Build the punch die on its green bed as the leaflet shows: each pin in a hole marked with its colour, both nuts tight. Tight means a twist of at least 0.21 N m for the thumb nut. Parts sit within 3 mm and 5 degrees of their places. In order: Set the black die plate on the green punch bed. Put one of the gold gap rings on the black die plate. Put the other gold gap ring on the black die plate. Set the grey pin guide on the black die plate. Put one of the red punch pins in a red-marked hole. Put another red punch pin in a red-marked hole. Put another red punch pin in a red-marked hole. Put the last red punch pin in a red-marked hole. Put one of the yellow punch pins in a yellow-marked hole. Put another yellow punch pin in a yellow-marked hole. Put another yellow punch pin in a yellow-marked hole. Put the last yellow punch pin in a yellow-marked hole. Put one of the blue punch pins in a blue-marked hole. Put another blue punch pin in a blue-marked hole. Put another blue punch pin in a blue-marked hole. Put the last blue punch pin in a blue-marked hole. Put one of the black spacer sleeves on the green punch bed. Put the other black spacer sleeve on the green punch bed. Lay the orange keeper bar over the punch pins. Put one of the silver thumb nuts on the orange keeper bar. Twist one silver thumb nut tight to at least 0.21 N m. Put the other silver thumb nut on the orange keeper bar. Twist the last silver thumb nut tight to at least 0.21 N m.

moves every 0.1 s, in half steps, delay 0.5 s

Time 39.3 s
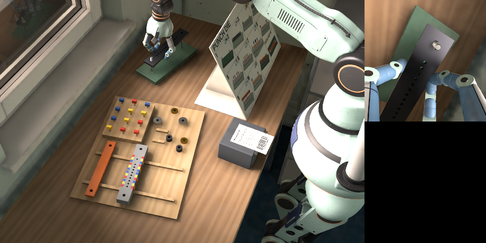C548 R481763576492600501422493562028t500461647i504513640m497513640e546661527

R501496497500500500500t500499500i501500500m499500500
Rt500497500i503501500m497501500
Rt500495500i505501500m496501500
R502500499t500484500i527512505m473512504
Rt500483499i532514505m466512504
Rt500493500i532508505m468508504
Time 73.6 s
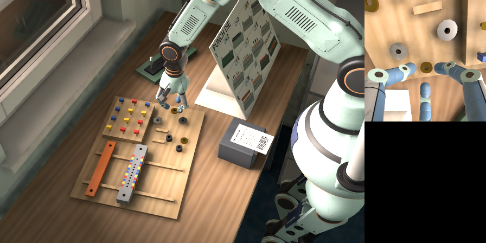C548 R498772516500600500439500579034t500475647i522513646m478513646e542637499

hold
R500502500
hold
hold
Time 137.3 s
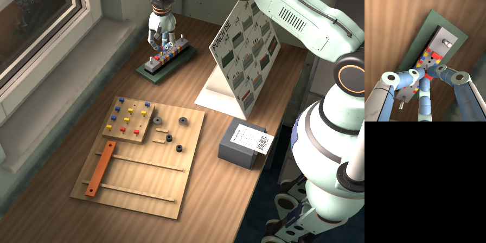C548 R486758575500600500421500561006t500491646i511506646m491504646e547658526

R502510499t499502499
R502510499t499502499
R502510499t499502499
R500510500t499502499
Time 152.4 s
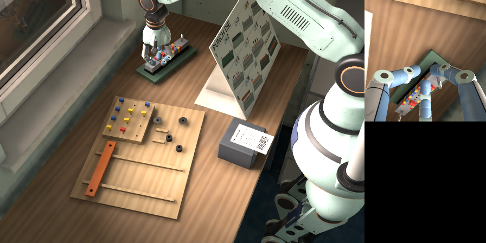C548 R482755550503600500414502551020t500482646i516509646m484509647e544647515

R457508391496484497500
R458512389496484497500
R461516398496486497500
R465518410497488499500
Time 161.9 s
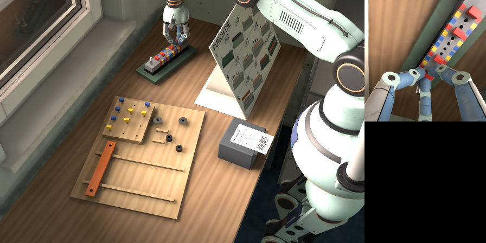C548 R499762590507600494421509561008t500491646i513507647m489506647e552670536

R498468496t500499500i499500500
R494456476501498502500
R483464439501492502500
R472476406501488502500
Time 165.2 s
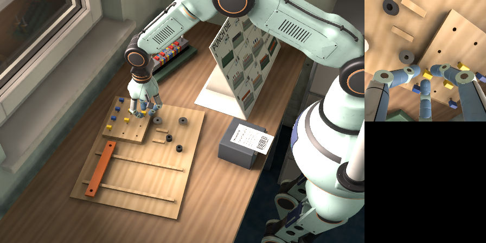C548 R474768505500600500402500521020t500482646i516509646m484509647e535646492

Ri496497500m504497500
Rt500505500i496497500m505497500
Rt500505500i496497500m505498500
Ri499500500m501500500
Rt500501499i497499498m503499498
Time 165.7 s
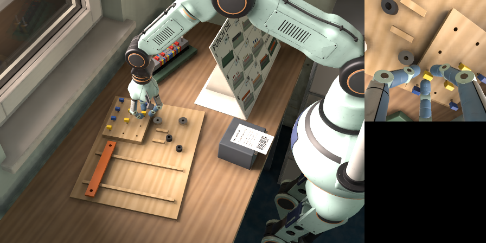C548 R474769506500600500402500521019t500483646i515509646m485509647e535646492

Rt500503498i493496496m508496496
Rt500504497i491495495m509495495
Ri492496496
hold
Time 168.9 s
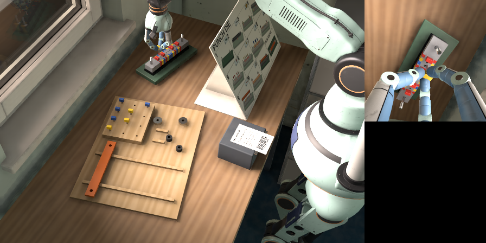C548 R483754570499600500423500563006t500490646i510506646m490505647e546655523

R501508502
R501504502
hold
R500500500
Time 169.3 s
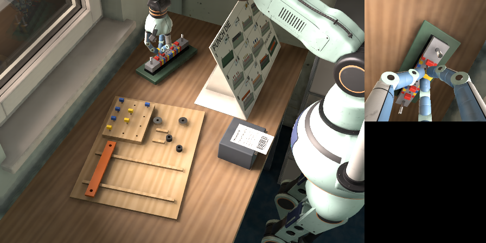C548 R483757570499600500423500564006t500490646i510506646m490505647e546656524

hold
Rt500503499m509498496
R499504498
R499508498
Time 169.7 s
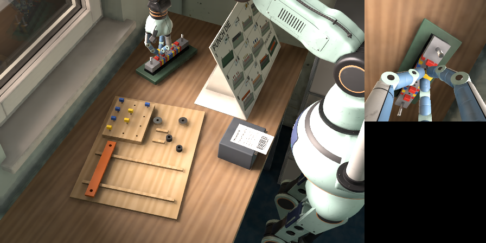C548 R483758571499600500423500564006t500490646i510506646m490505647e545657524

R499512498
R502512499
R502510499
R500510500
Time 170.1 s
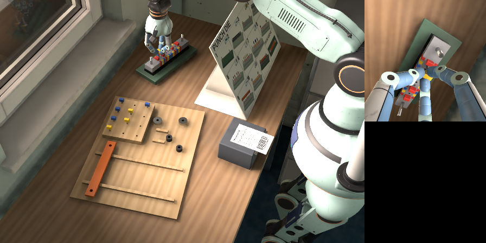C548 R483758571499600500423500564006t500490646i511506646m490505647e545657524

hold
hold
hold
hold
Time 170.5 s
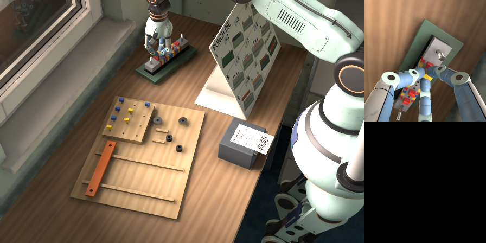C548 R483761571499600500423500564006t500490646i511506646m490505647e545659524

Rt500502499i493498497m507498497
Rt500501500i498499499m502499499
Rt500499500i501501500m499501500
Rt500497500i503502500m497502500
Rt500495500i504503500m496503500
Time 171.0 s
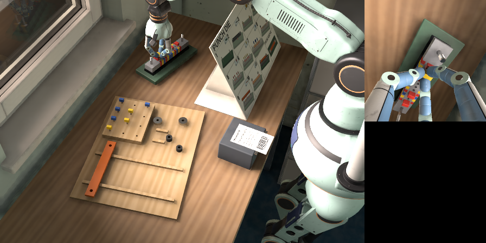C548 R483762571499600500423500564006t500490646i511506646m490505647e545659524

Rt500493500i505503499m495503499
Ri503502500m497502500
Ri501501500
R500496500
R500476500500498500500
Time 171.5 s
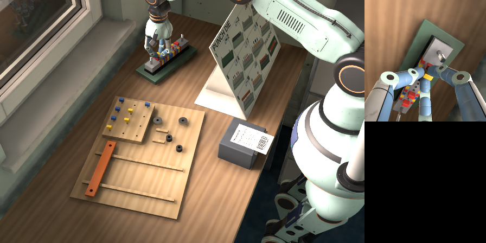C548 R483762571499600500423500564010t500488646i513507647m488507647e545659524

R499454494
R489446467500492500500
R479448436499488498500
R470460411501482497500
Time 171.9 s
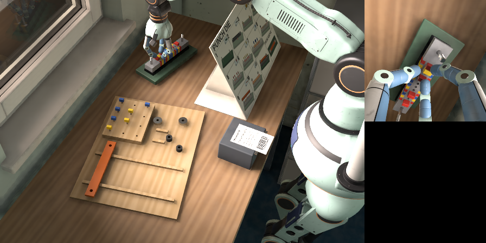C548 R483762571499600500423500564020t500482646i516509646m484509647e545659524

R466476398500478500500
R464492392500476500500
R464502390499476498500
R465510389499476498500
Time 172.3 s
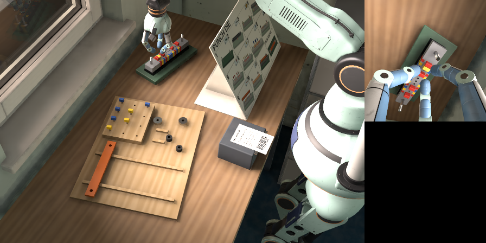C548 R481752566499600500421499561020t500482646i516509646m484509647e546653522

R465516394500476500500
R466526398498476501500
R467534402497478499500
R473542417500482500500
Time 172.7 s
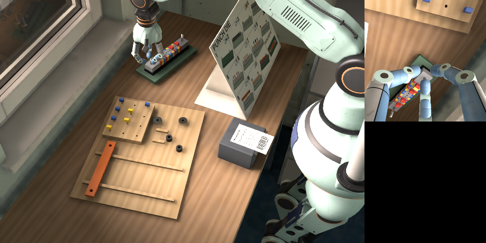C548 R474748544500600501412499547020t500482646i516509646m484509647e543644511

R479546436500486500500
R487544459498492501500
R493536479498494501500
R499520494
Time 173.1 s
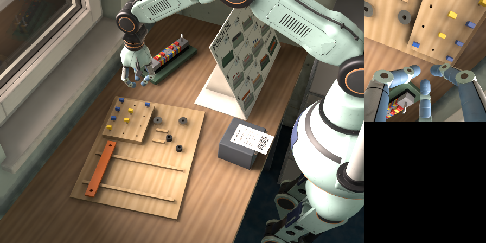C548 R467753521500600500405500531020t500482646i516509646m484509647e538644499

hold
R500500500
hold
R500502500
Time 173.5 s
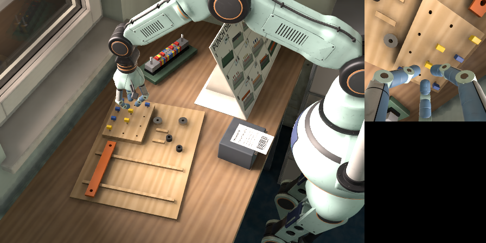C548 R463762508500600500402500522020t500482646i516509646m484509647e533650492

R500510500
R500518500
R500520500
R500518500
R500514500
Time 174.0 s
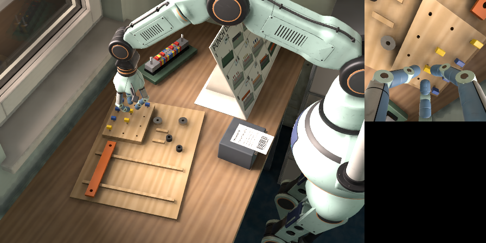C548 R463763508500600500402500521020t500482646i516509646m484509647e532652492

R500510500
hold
hold
hold
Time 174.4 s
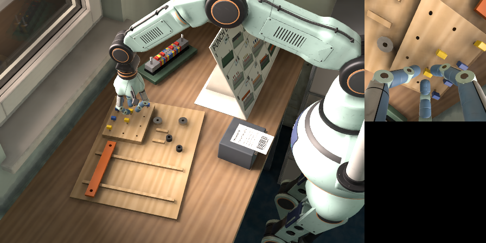C548 R463767508500600500402500521020t500482646i516509646m484509647e531654492

Rt500504501i496498501m505497500
Ri496498501
Rt500504500i496497500m505497500
Rt500506499i494496499m505497499
Ri494497499m505497499
Rt500505500i499500499m501500499
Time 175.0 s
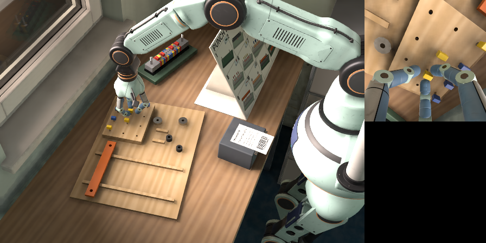C548 R463769508500600500402500521020t500482646i516509646m484509647e531655492

Rt500501499i496498498m504499498
Rt500504497i492495495m509496495
Ri490495495m509495495
hold
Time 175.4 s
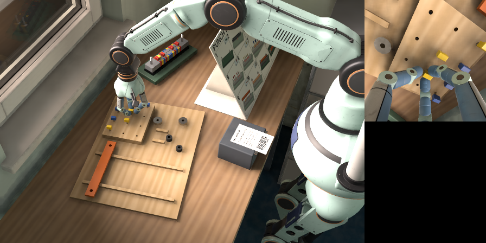C548 R463769508500600500402500521010t500487646i512507647m489506647e531655492

Ri491497496
Ri492497496m508497496
hold
R500490500
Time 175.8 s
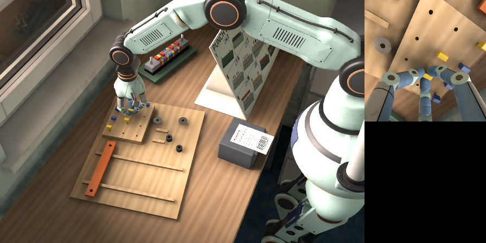C548 R463769508500600500402500521007t500490646i511506647m490506647e531655492

R500472500
R505452513500504500500
R513438536500508500500
R523438565500514500500
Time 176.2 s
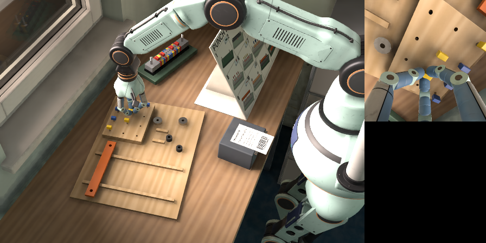C548 R463769508500600500402500521006t500490646i511505647m490505646e531655492

R535452590500518500500
R540464608500522500500
R540476612500524500500
R541482614499524498500
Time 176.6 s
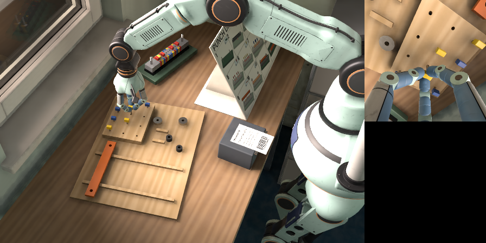C548 R463763509500600500402500522006t500490645i511505647m490505646e532652492

R543488613501524497500
R543494613502524499500
R541498614502524499500
R541504610500522500500
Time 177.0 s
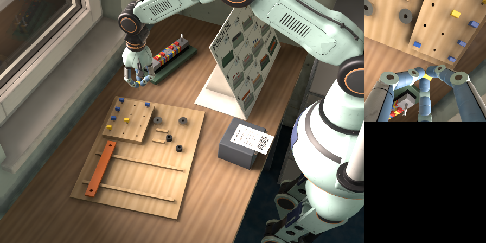C548 R470752527500600500406500534006t500490645i511505647m490505646e539644501

R536510596500518500500
R528514573502512499500
R518518550503508501500
R509518529t500503499i491498496m509498496
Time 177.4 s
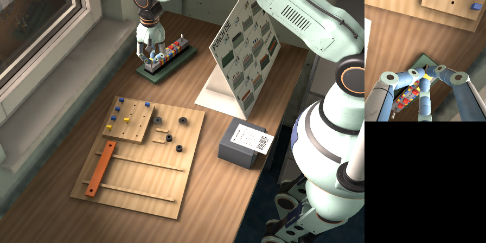C548 R479749552500600500414500551006t500490645i511505647m490505646e544645513

R505510513
hold
hold
R499500498
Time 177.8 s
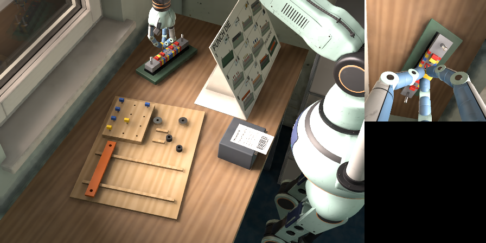C548 R486751572501600499421501562006t500490645i511505647m490505646e548652524

hold
hold
hold
R497500499
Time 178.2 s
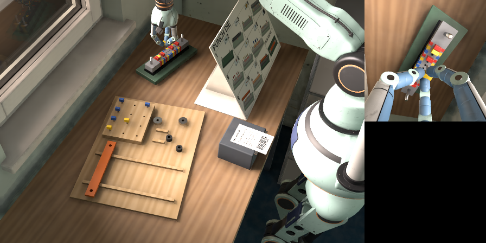C548 R488753577500600500422500563006t500490646i510505647m490505646e548654526

hold
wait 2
R501506497
R500512496
R500514496
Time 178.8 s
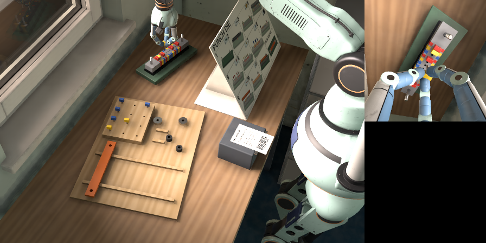C548 R487753576500600500422500563006t500490646i510505647m490505646e548654526

R499514498
R498512501
R499510503
R502508504
R502508504
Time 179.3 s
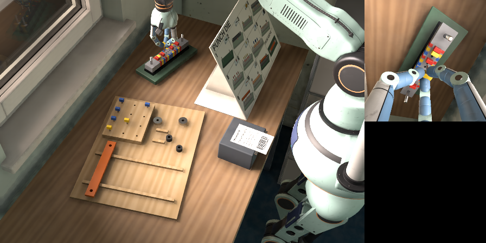C548 R487755576500600500422500563006t500490646i510505647m490505646e548655526

hold
hold
R500498500
R500492500
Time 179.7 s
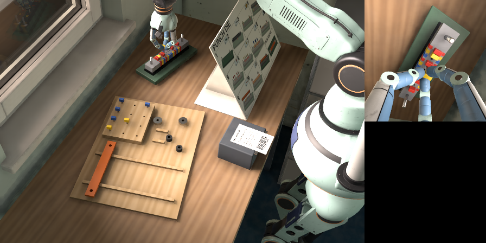C548 R487757576500600500422500563006t500490646i510505647m490505646e548657527

R500488500
R500488500
R500492500
hold
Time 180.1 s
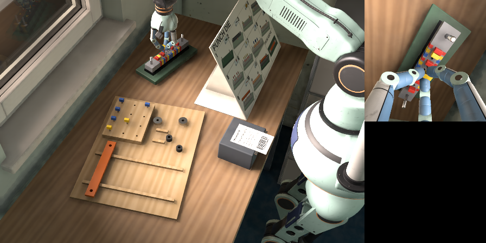C548 R487758576500600500422500563006t500490646i510505647m490505646e548657527

hold
hold
R501504497500502500500
R500508496
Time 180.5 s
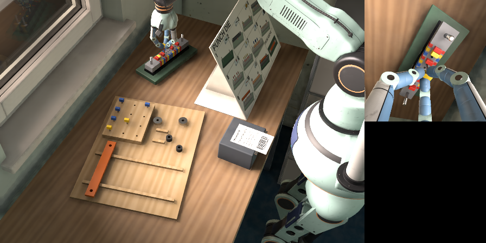C548 R487756576500600500422500563006t500490646i510505647m490505646e548656527

R499508498
R501508502
R501508502
R501508502
hold
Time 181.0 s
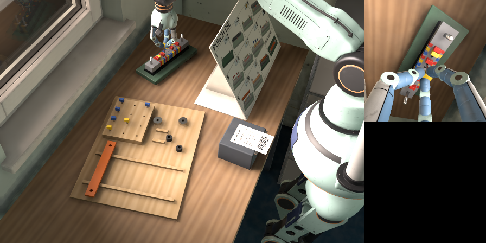C548 R487756576500600500423500564006t500490646i510505647m490505646e548656526

hold
R500500500
hold
hold
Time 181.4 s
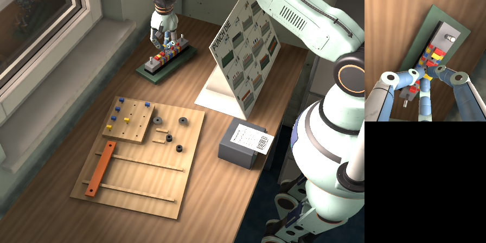C548 R487758576500600500423500564006t500490646i510505647m490505646e548657527

R500504500
R500510500
R500512500
R500512500
R500512500
R500510500t500502499m509499496
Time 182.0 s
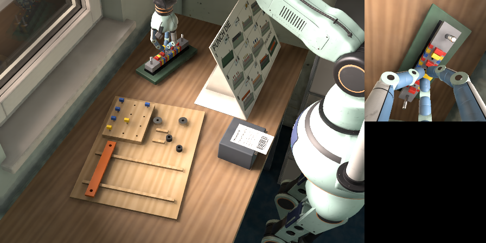C548 R487758576500600500423500564006t500490646i510505647m490505646e548657527

R500506500
hold
Ri490498495m509498496
hold
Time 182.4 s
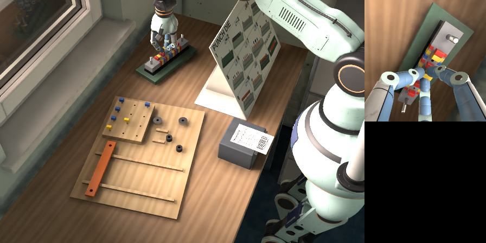C548 R487760576500600500423500564006t500490646i510505647m490505646e547658527

hold
Rt500501499i493498497m507499497
Rt500501500i498499499m502500499
Rt500499500i501501500m499501500
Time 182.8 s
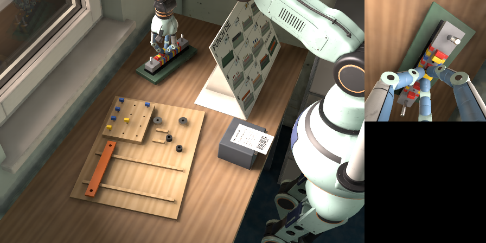C548 R487762576500600500423500564006t500490646i510505647m490505646e547659527

Rt500497500i503502500m497502500
Rt500494500i504503500m496502500
Rt500494501i505503500m495503500
Ri503502500m497502500
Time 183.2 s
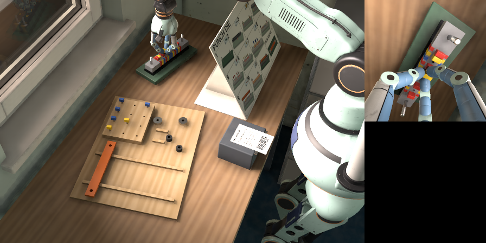C548 R487762576500600500423500564006t500490646i510506647m490505647e547659527

Rt500498501
R500496500
R497474495t500499500
R493454483500498500500
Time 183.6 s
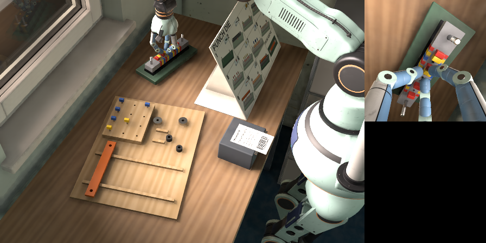C548 R487762576500600500423500564012t500487646i513507647m487507647e547659527

R482460446500492500500
R469474410499486498500
R461488389499482498500
R456494381500480500500
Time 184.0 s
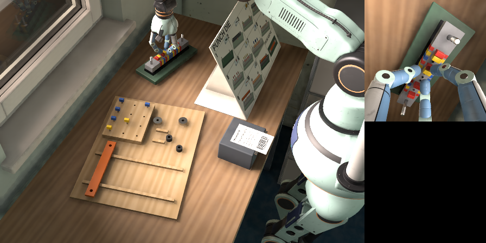C548 R487761576500600500423500564019t500483647i516509647m484509647e547659527

R457500378500478500500
R458506380497476499500
R457508378498476501500
R458512380498476501500
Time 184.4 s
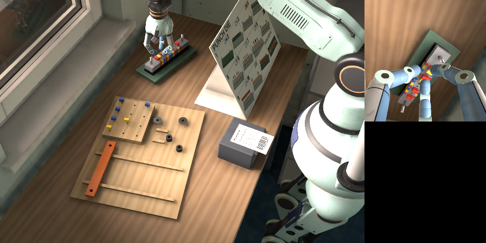C548 R483753562500600500419500558020t500482647i516509647m484509647e546650521

R458514380500478500500
R460520383500478500500
R463522393498482501500
R468526411497486499500
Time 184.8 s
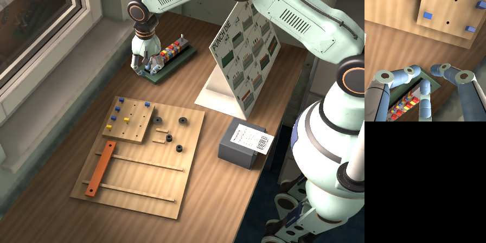C548 R473754536500600500410500543020t500482647i516509647m484509647e541645507

R477528437500490500500
R485526460500494500500
R494516480
R499506494498498501500
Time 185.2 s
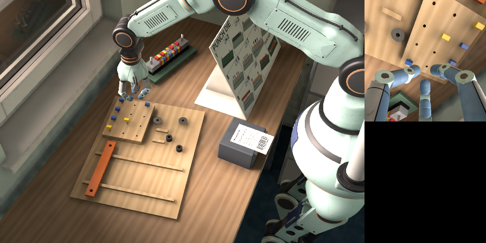C548 R465757510500600501404500528020t500482647i516509647m484509647e535646494

hold
hold
hold
hold
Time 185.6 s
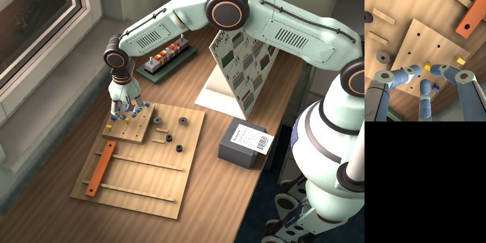C548 R460763498501600500402501522020t500482647i516509647m484509647e531652487

R500510500
R500520500
R498522501
R498518501
R500514500
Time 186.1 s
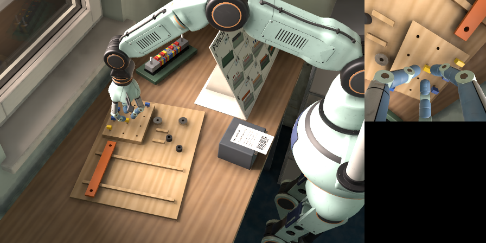C548 R460763498500600500402500521020t500482647i516509647m484509647e531652486

R500512500
hold
hold
hold
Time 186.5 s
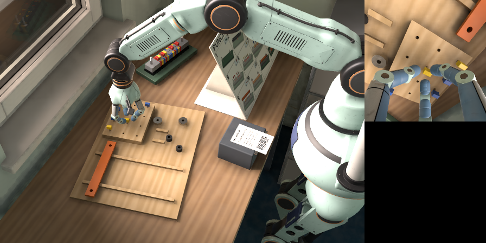C548 R460766498500600500402500521020t500482647i516509647m484509647e530654487

Rt500505500i495497500m505498500
hold
Rt500505500m505498500
Rt500505500i495497500m505497500
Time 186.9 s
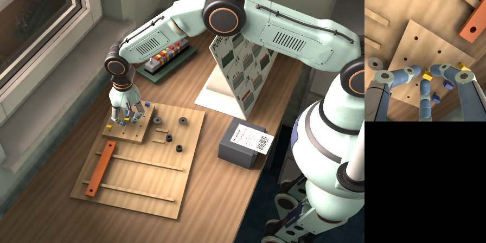C548 R460769498500600500402500521020t500482647i516509647m484509647e530656487

Rt500505500i495497500m505497500
Rt500501500i498499499m502499499
Rt500503498i494497496m506497496
Rt500505496i491496494m509495494
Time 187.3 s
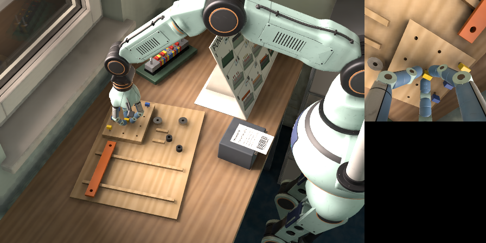C548 R460769498500600500402500521013t500486647i513507647m487508647e530656487

Rt500505497i492496495m508496495
hold
hold
R500480500
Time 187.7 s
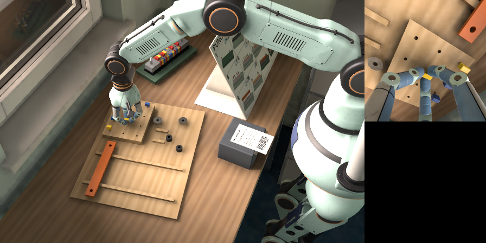C548 R460769498500600500402500521008t500489647i511506648m489506648e530656487

R503458505500502500500
R512444527500506500500
R521440557500510500500
R533446587500514500500
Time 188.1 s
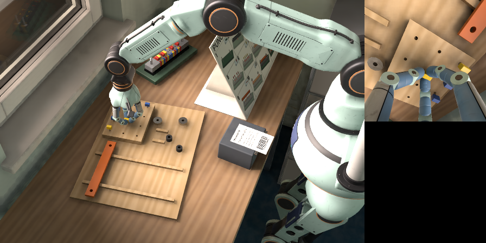C548 R460769498500600500402500521006t500490646i511505646m490506646e530656487

R541460605500516500500
R544472615500518500500
R545478617499520498500
R545484617499522498500
